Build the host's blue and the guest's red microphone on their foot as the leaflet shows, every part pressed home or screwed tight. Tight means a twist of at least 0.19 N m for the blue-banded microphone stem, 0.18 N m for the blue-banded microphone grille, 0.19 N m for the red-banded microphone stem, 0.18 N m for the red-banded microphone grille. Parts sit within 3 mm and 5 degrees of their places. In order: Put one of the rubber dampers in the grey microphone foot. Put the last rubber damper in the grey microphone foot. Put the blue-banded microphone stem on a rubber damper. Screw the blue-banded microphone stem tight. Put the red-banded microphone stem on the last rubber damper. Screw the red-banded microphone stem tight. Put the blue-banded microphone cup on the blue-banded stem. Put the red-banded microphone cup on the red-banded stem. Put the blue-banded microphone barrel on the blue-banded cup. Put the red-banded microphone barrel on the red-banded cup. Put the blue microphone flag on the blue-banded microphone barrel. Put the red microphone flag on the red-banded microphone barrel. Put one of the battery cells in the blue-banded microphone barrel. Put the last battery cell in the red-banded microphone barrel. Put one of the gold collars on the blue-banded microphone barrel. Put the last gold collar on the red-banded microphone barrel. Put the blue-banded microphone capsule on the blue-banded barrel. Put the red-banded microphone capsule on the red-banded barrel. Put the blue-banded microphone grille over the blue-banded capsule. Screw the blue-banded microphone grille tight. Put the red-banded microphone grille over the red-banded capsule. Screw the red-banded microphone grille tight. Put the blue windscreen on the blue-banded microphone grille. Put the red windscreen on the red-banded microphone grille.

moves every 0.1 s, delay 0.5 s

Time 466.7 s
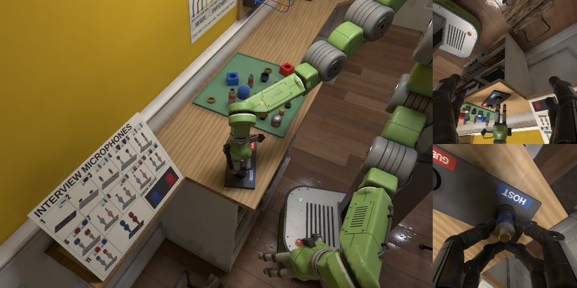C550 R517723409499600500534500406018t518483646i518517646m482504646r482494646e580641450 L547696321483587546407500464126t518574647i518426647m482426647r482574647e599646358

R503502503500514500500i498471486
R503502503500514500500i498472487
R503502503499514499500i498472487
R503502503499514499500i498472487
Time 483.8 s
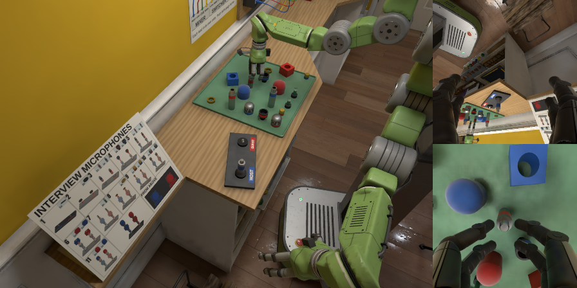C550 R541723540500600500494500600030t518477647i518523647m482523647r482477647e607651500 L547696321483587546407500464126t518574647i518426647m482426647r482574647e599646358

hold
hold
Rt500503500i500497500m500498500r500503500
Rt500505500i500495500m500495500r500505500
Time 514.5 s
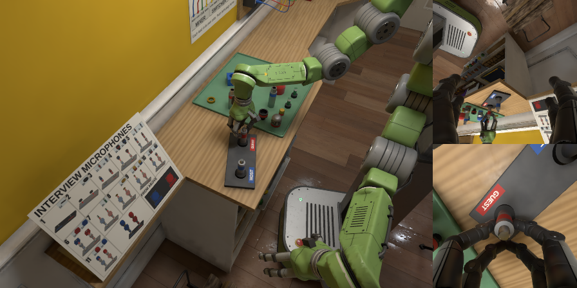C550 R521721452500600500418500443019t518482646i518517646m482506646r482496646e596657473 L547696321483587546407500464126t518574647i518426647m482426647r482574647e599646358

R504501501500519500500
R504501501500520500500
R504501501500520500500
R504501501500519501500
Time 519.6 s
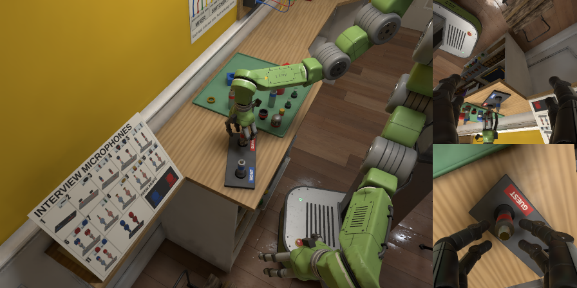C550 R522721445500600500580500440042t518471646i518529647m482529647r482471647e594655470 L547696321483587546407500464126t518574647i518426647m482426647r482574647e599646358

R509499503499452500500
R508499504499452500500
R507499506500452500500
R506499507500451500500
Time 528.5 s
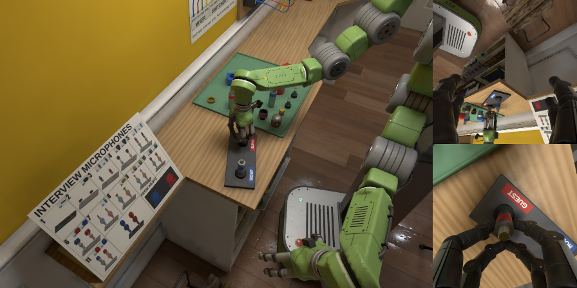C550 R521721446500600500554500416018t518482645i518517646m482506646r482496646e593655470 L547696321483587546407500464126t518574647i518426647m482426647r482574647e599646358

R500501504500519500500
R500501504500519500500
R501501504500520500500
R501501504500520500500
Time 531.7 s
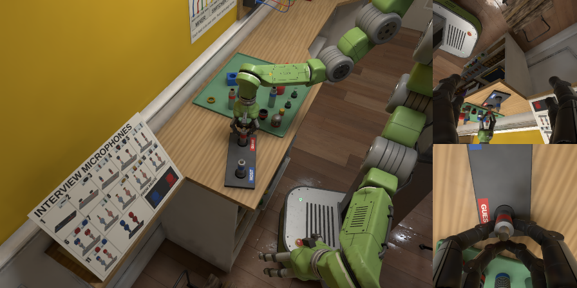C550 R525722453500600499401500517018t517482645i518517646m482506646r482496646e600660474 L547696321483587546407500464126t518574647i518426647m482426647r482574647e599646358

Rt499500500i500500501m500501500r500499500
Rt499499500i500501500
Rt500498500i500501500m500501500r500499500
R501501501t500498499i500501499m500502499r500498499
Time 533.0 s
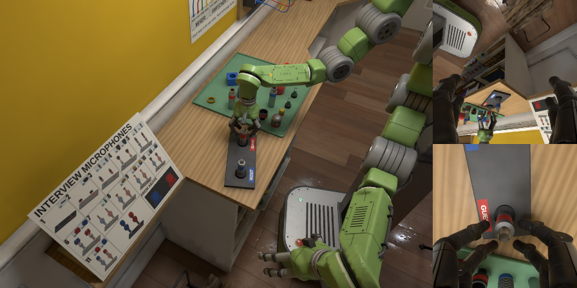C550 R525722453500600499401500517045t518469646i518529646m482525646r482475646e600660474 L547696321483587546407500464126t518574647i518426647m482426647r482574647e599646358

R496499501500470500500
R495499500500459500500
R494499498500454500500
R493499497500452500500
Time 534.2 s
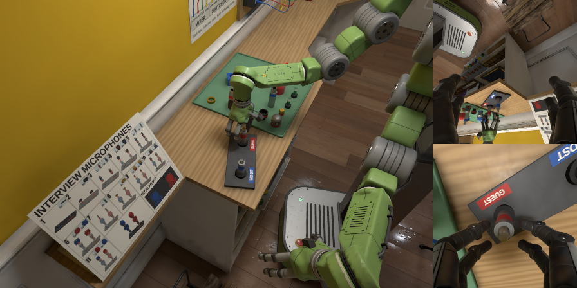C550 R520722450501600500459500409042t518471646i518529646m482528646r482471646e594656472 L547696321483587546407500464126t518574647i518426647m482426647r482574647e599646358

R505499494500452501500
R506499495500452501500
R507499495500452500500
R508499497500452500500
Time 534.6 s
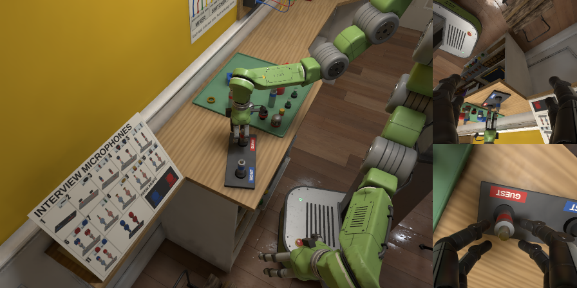C550 R520722447501600500529500404042t518471646i518529646m482528646r482471646e593655470 L547696321483587546407500464126t518574647i518426647m482426647r482574647e599646358

R508498498499452500500
R509499500500452500500
R509499501500452500500
R509500502500451500500
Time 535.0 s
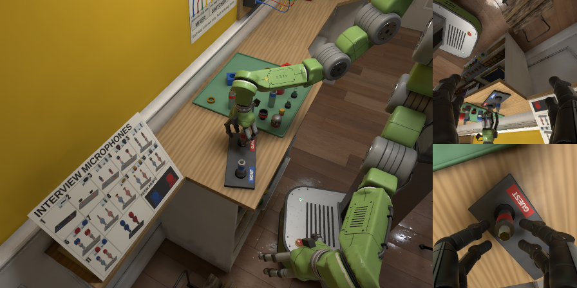C550 R522722444500600501585500448042t518471646i518529646m482528646r482471646e595655470 L547696321483587546407500464126t518574647i518426647m482426647r482574647e599646358

R509500503500451500500
R508500505500452500500
R507499506500452500500
R506499507500452500500
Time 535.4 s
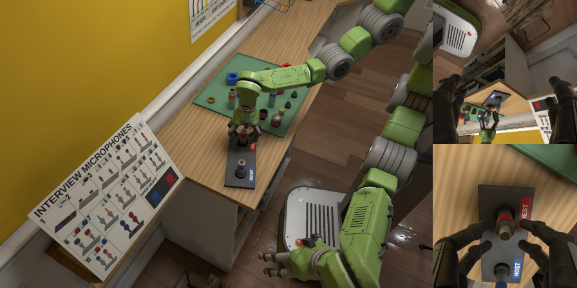C550 R525722444500600500599500517042t518471646i518529646m482528646r482471646e598655470 L547696321483587546407500464126t518574647i518426647m482426647r482574647e599646358

R505500508500452500500
R503500509500452500500
R501499509500452500500
R500500509500452500500
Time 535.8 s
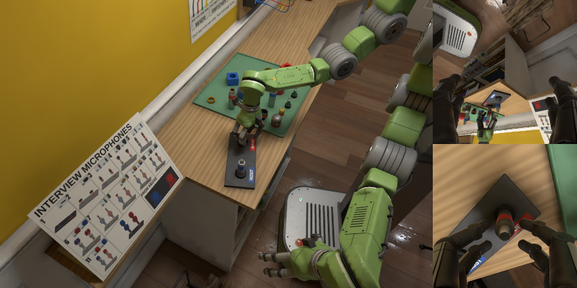C550 R528722446500600500563500578042t518471646i518529646m482528646r482471646e601656472 L547696321483587546407500464126t518574647i518426647m482426647r482574647e599646358

R499499508500452500500
R498499508500452500500
R498499506500459500500
R498499504500469500500
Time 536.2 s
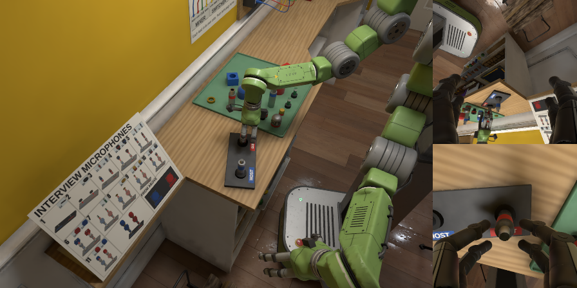C550 R529722449500600500496500600042t518471646i518529646m482528646r482471646e602655473 L547696321483587546407500464126t518574647i518426647m482426647r482574647e599646358

R499499503500481500500
hold
hold
hold
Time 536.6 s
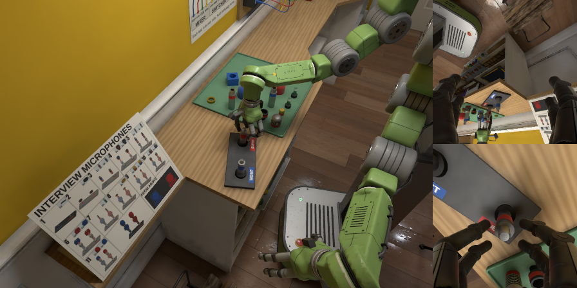C550 R527722451500600500434500575042t518471646i518529646m482528646r482471646e602653474 L547696321483587546407500464126t518574647i518426647m482426647r482574647e599646358

Rt500504500i500496500m500496500r500504500
Rt500505500m500495500r500505500
Ri500495500
Rt500505500i500496500m500495500r500505500
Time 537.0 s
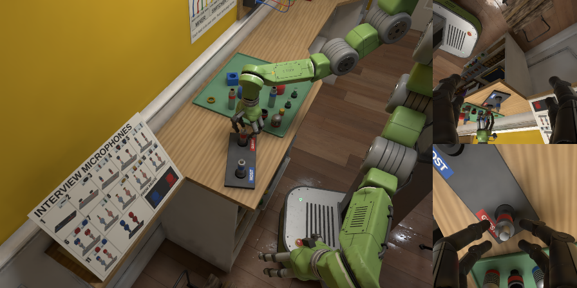C550 R527721452500600500422500563042t518471646i518529646m482528646r482471646e601653474 L547696321483587546407500464126t518574647i518426647m482426647r482574647e599646358

Rt500505500i500496500m500495500r500504500
Ri500496500r500504500
Rt500505500i500496500m500495500r500504500
Rt500505500i500496500m500495500r500504500
Rt500499500i500496500r500504500
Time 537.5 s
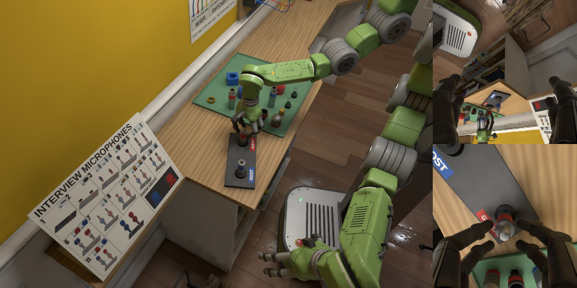C550 R527721452500600500422500563032t518477646i518524646m482523646r482476646e601653474 L547696321483587546407500464126t518574647i518426647m482426647r482574647e599646358

Rt500499500i500501500m500495500r500504500
Rm500495500r500504500
Ri500501500m500495500r500504500
Rm500495500r500505500
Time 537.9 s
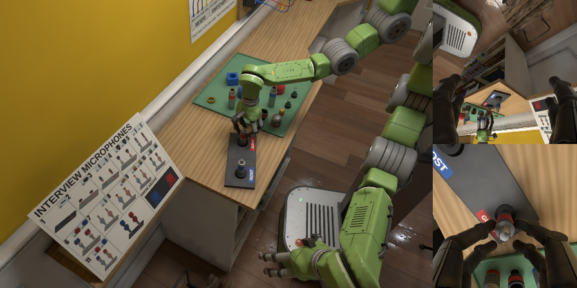C550 R527721452500600500422500563023t518482647i518520646m482518646r482481646e601653474 L547696321483587546407500464126t518574647i518426647m482426647r482574647e599646358

Rm500495500r500505500
R501500501500501500500m500495500r500505500
R502500500500505500500m500495500r500505500
R502499500500510500500m500496500r500505500
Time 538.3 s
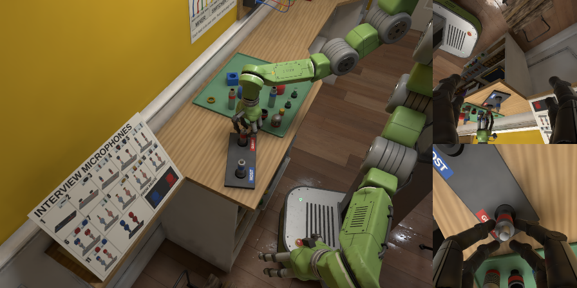C550 R527721452500600500422500563025t518480647i518521647m482512647r482485646e601653474 L547696321483587546407500464126t518574647i518426647m482426647r482574647e599646358

R503499499500515500500r500505500
R503499498500518500500t500507498i500492498m500492497r500507497
R503500498500519500500t500514495i500482494m500483491r500516491
R503500498500520500500t500520492i500473488m500474484r500525485
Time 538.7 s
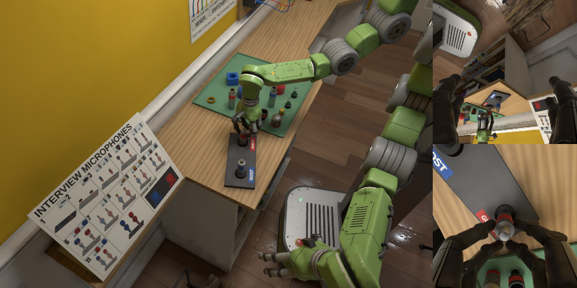C550 R527722452500600500424500565025t518480647i518521647m482507647r482491647e601653474 L547696321483587546407500464126t518574647i518426647m482426647r482574647e599646358

R502500498500520501500
R502499499500517501500m500475485
R502499500500509500500
hold
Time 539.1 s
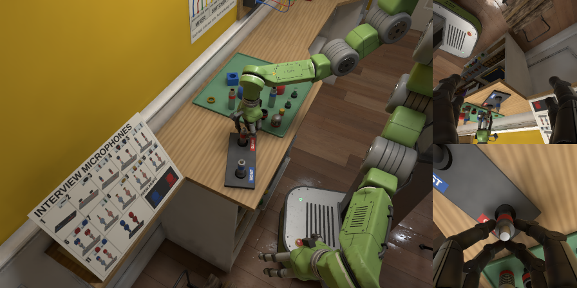C550 R528722451500600500443500582020t518483646i518519646m482505647r482494646e602654474 L547696321483587546407500464126t518574647i518426647m482426647r482574647e599646358

hold
R501500501500503500500
R501500500500511500500
R502501499500517500500
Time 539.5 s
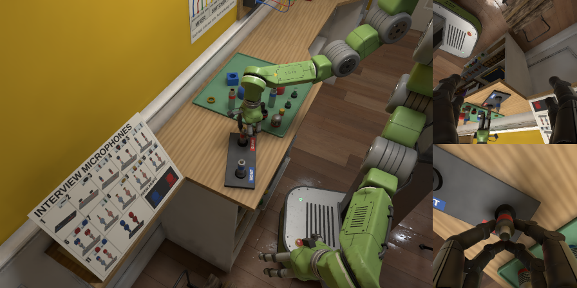C550 R528722450500600500463500593019t518483646i518518646m482504646r482494646e602654473 L547696321483587546407500464126t518574647i518426647m482426647r482574647e599646358

R502502498500519501500
R501502498500520500500
R501501498500520500500
R501501498500520500500
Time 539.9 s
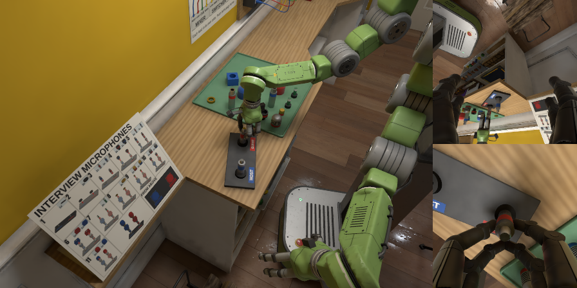C550 R528722450500600500470500595019t518483646i518518646m482504646r482494646e602654473 L547696321483587546407500464126t518574647i518426647m482426647r482574647e599646358

R501502498500520500500
R501501498500520500500
R501501499500519500500
R500501499500519499500
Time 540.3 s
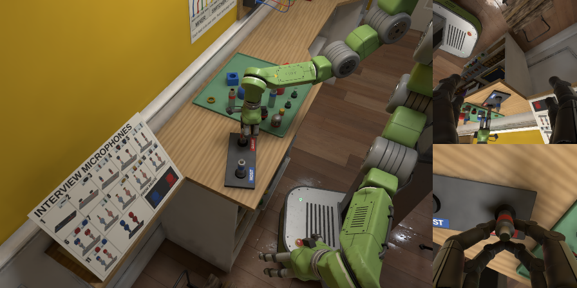C550 R529722449500600500498500600018t518483646i518518646m482504646r482494646e602655473 L547696321483587546407500464126t518574647i518426647m482426647r482574647e599646358

R500501498500520499500
R500501498500520500500
R500501499500520500500
R500502499500520500500
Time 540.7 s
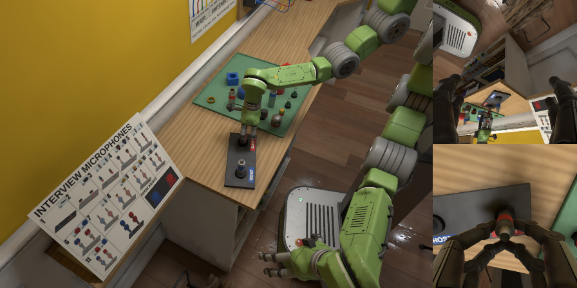C550 R529722447499600500527500596018t518483646i518518646m482504646r482494646e602655472 L547696321483587546407500464126t518574647i518426647m482426647r482574647e599646358

R500501499500520500500
R499501499500520500500
R499502499500520499500
R499501499500519499500
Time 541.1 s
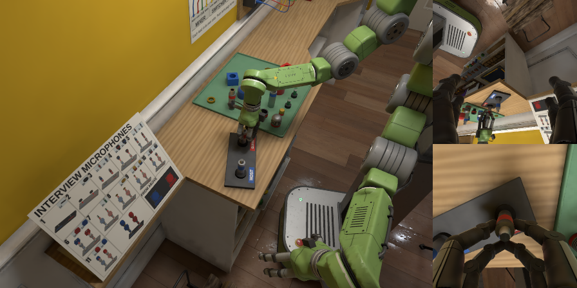C550 R528722446500600500553500584018t518483646i518518646m482504646r482494646e601656472 L547696321483587546407500464126t518574647i518426647m482426647r482574647e599646358

R499501500500519500500
R499502500500520500500
R499501500500520500500
R499501500500520500500
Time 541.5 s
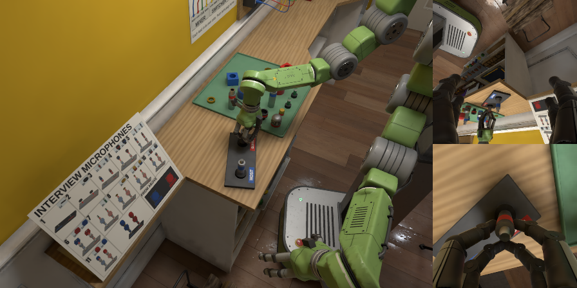C550 R527722445500600500576500565018t518483646i518518646m482504646r482494646e600656471 L547696321483587546407500464126t518574647i518426647m482426647r482574647e599646358

R499502500500520500500
R499501500500520500500
R499501501499519499500
R499501501499519499500
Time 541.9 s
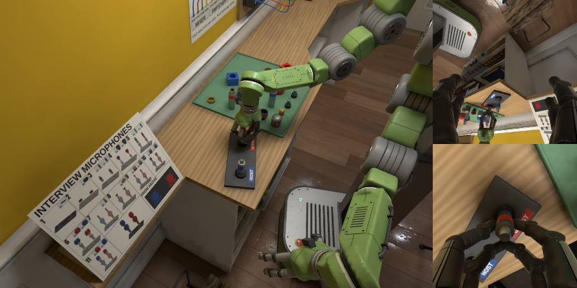C550 R526722445500600500591500541018t518483646i518518646m482504646r482494646e599656471 L547696321483587546407500464126t518574647i518426647m482426647r482574647e599646358

R499501501500520500500
R499502501500520500500
R499501501500520500500
R499501502500520500500
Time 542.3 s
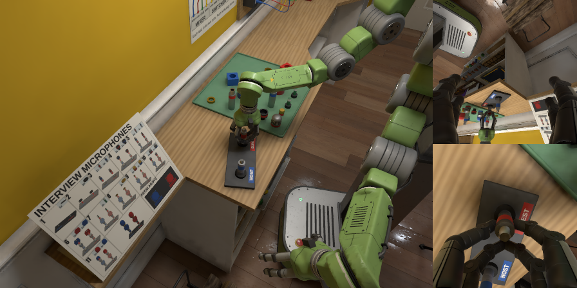C550 R525722444500600500599500513018t518483646i518518646m482504646r482494646e597655470 L547696321483587546407500464126t518574647i518426647m482426647r482574647e599646358

R499501502500519500500
R499501502499519500500
R499501502499520500500
R499501502500520500500
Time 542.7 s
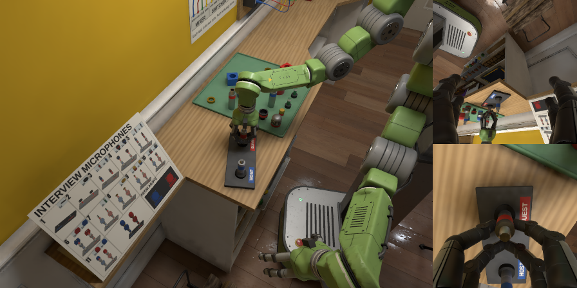C550 R524722444500600501599500483018t518483646i518518646m482504646r482494646e596655470 L547696321483587546407500464126t518574647i518426647m482426647r482574647e599646358

R499501503500520500500
R499501503500520500500
R500501503499519500500
R500501503499519500500
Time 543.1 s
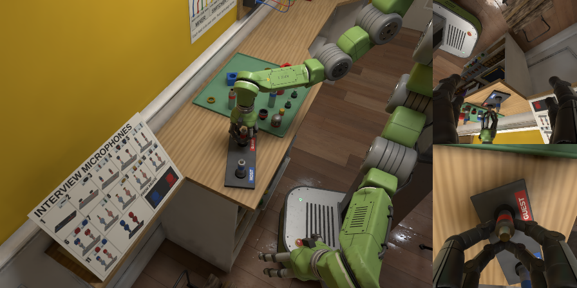C550 R523722444500600500590500456018t518483646i518518646m482504646r482494646e595655470 L547696321483587546407500464126t518574647i518426647m482426647r482574647e599646358

R500501503500520500500i499476489
R500501503500520500500i499476489
R500502503500520500500i499476489
R500501503500519500500i499476489
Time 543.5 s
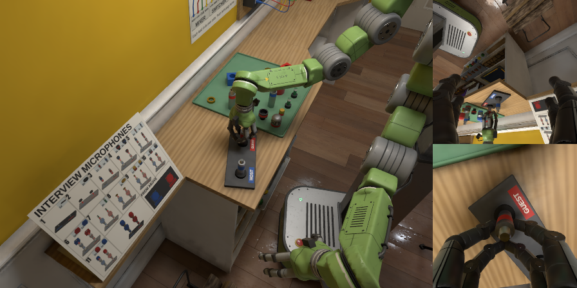C550 R522722445500600500573500432018t518483646i518518646m482504646r482494646e594655470 L547696321483587546407500464126t518574647i518426647m482426647r482574647e599646358

R501501503499519500500t501519492i499476490
R501501504499520500500i499476490
R501501504500520500500i499476490
R501501504500520500500i499475489
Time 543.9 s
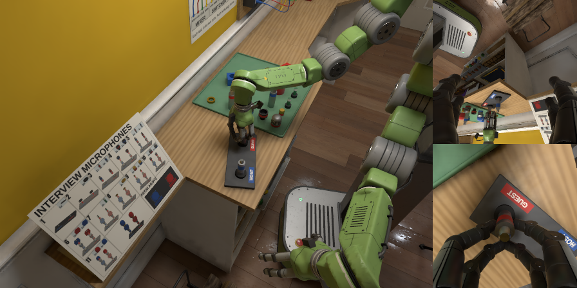C550 R521722446500600501550501413018t518483646i518518646m482504646r482494646e594655470 L547696321483587546407500464126t518574647i518426647m482426647r482574647e599646358

R502501503500519500500
R502501503500519500500
R502501504499520500500
R502501504499520500500
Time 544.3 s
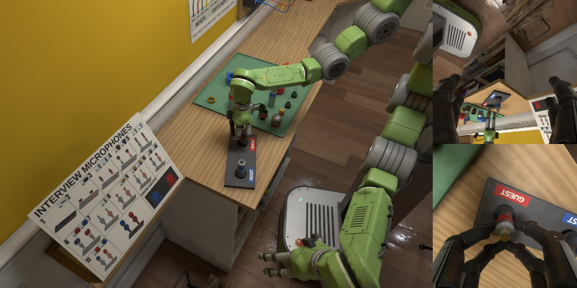C550 R520722447500600500523500403018t519483646i518518646m482504646r482494646e593655471 L547696321483587546407500464126t518574647i518426647m482426647r482574647e599646358

R502501503500520500500
R503501503500520500500
R503501503500519500500
R503501503500519500500
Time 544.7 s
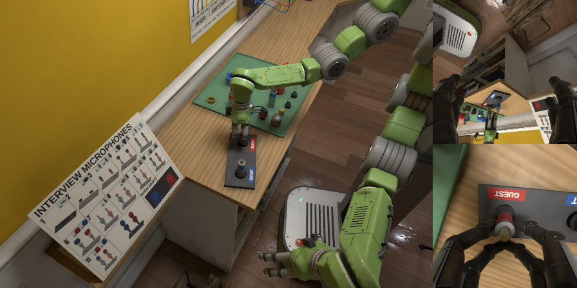C550 R520722448500600500495500400018t519483646i518518646m482504646r482494646e593656471 L547696321483587546407500464126t518574647i518426647m482426647r482574647e599646358

R503501503500520500500
R503501503500520500500
R504501503500520500500
R504501503500520500500
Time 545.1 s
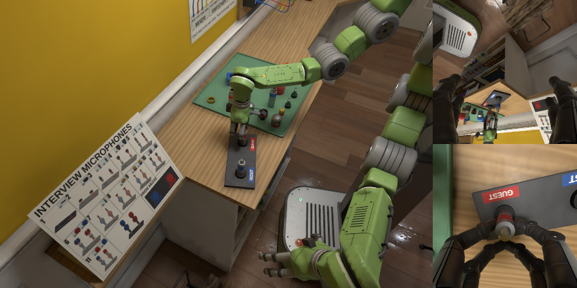C550 R520722450500600500466500406018t519483646i518518646m482504646r482494646e594656472 L547696321483587546407500464126t518574647i518426647m482426647r482574647e599646358

R503501502500519500500
R504501502500519500500
R504501502500520501500
R504501502500520501500
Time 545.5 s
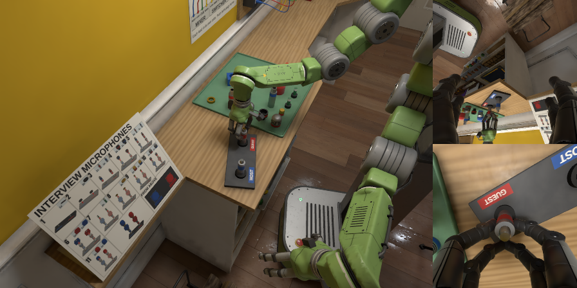C550 R521722451501600500440500420018t519483646i518518646m482504646r482494646e595657472 L547696321483587546407500464126t518574647i518426647m482426647r482574647e599646358

R504501502500520500500
R504501502500520500500
R504501501500520500500
R504501501500519500500
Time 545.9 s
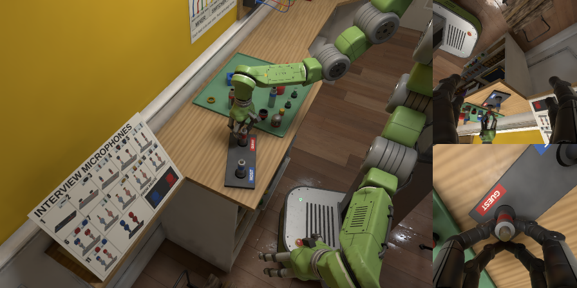C550 R522722452500600500420500440018t519483646i518518646m482504646r482494646e596658473 L547696321483587546407500464126t518574647i518426647m482426647r482574647e599646358

R504501501500519500500
R504501501500520500500
R504501501500520500500
R504501500500520500500
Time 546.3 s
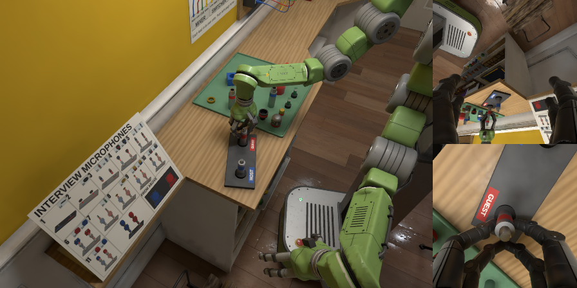C550 R523722452500600500406500466018t519483646i518518646m482504646r482494646e597659473 L547696321483587546407500464126t518574647i518426647m482426647r482574647e599646358

R504501500500520500500
R504500500500517500500
hold
hold
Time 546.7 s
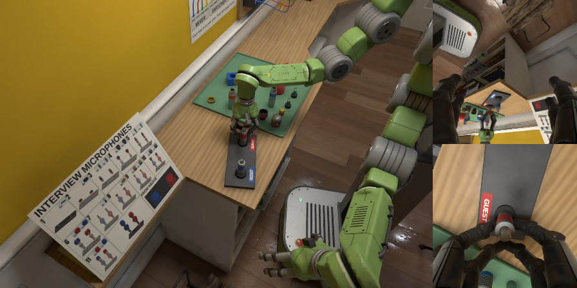C550 R524722453500600500400500495018t519483646i518518646m482504646r482494646e598659474 L547696321483587546407500464126t518574647i518426647m482426647r482574647e599646358

Rt499516493i501479492m500478488r500521489
Rt500507498i500491498m500491496r500509496
Rt500499500i500500501m500501500r500499500
Ri500501500
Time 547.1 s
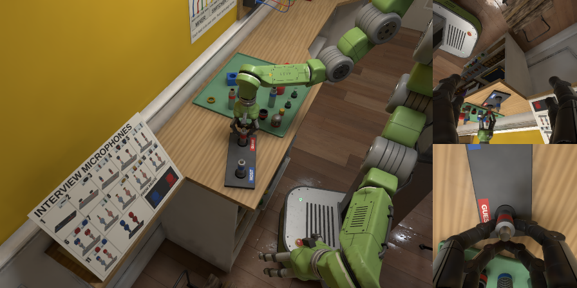C550 R525722453500600500401500517018t519483646i518518646m482504646r482494646e599660474 L547696321483587546407500464126t518574647i518426647m482426647r482574647e599646358

Rt500498500i500501500m500501500r500499500
Ri500502499m500502499r500498499
Rt500496500i500504500m500504500r500496500
R501500501500501501500t500490500i500511500m500516500r500484500
Rt500489500i500512500m500521501r500481501
R501499501500500500500t500493500i500508500
Rt500499500i500502500m500510500r500491500
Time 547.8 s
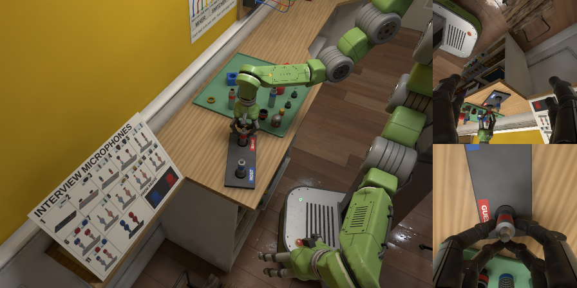C550 R525722452501600500401501517024t519481647i518521647m482507646r482492646e599660474 L547696321483587546407500464126t518574647i518426647m482426647r482574647e599646358

Ri500498500
R501499501500499500500i500497500
R500499501500493500500
R498499501500484500500
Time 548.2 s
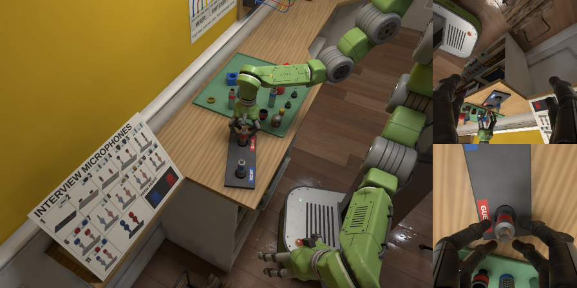C550 R525722453500600500402500518045t519470647i518531647m482525647r482475647e600660474 L547696321483587546407500464126t518574647i518426647m482426647r482574647e599646358

R496499501500470500500
R494499500500459500500
R494500499499454500500
R495500497499452500500
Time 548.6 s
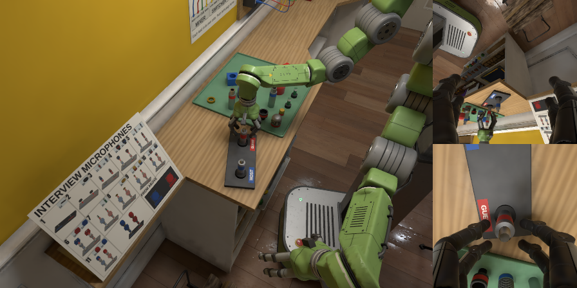C550 R525722453500600500401500513042t519471647i518529647m482528647r482471646e599660474 L547696321483587546407500464126t518574647i518426647m482426647r482574647e599646358

R496499496500451501500
R496498495500452501500
R497499494500452500500
R498500494500452500500
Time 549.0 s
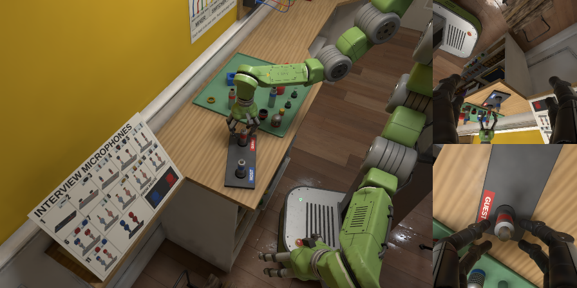C550 R522722452501600500409501459042t519471647i518529647m482529647r482471646e597658473 L547696321483587546407500464126t518574647i518426647m482426647r482574647e599646358

R499499493500452500500
R500499493500452500500
R502499493500451500500
R504500493500451500500
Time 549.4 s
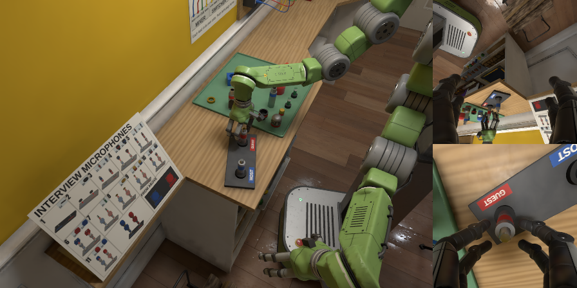C550 R521722450500600500458500409042t519471647i518529647m482529647r482471646e594657472 L547696321483587546407500464126t518574647i518426647m482426647r482574647e599646358

R506500494500452500500
R506499495499452500500
R507499496499452500500
R508499497500452500500
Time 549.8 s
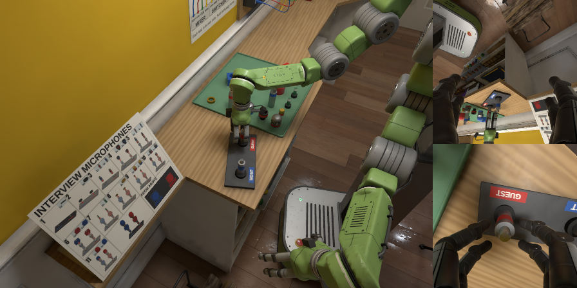C550 R520722447500600500529500404042t519471647i518529647m482529647r482471646e593655470 L547696321483587546407500464126t518574647i518426647m482426647r482574647e599646358

R508499499500452500500
R508499500500452500500
R509499501500452500500
R509499502500452500500
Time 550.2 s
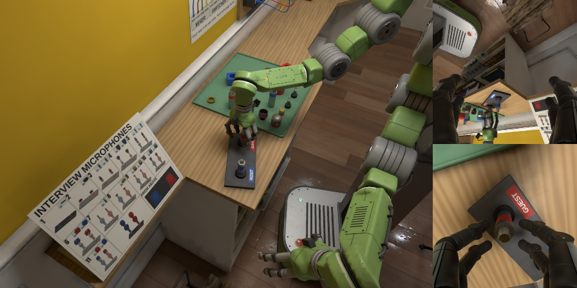C550 R523722444500600500585500447042t519471647i518529647m482529647r482471646e595655470 L547696321483587546407500464126t518574647i518426647m482426647r482574647e599646358

R508499503500452500500
R508499504500452500500
R507500506499452500500
R505500507499452500500
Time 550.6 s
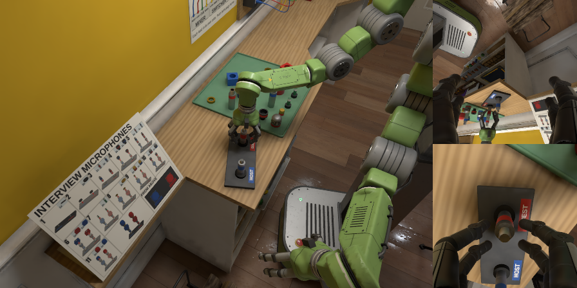C550 R526722444500600501599500517042t519471647i518529647m482529647r482471646e598656470 L547696321483587546407501464126t518574647i518426647m482426647r482574647e599646358

R504499507500452500500
R503499508500452500500
R502500509500451500500
R501500508500451500500
